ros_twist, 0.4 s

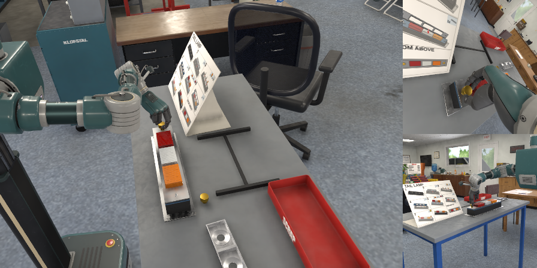R 468 138 91, 0 0 -100, 82 -58 0, 19, tips 15 30 124, 24 65 126, 5 63 125, -10 43 56, -22 42 51. Base. Camera 569 -887 828, 4 78 -62, 99 -9 -5

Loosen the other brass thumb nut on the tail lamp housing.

twist: {linear: {x: 0.001, y: -0.004, z: 0.000}, angular: {x: 0.00, y: 0.00, z: 2.09}}
gripper: {position: 0.004}
thumb: {thumb_x: 0.002, thumb_y: 0.008, thumb_z: -0.005}
index: {index_x: -0.001, index_y: -0.005, index_z: -0.004}
middle: {middle_x: -0.001, middle_y: -0.005, middle_z: -0.002}
ring: {ring_x: 0.000, ring_y: 0.000, ring_z: 0.000}
little: {little_x: 0.000, little_y: 0.000, little_z: 0.000}
cmd_vel: {linear: {x: 0.000, y: 0.000}, angular: {z: 0.000}}
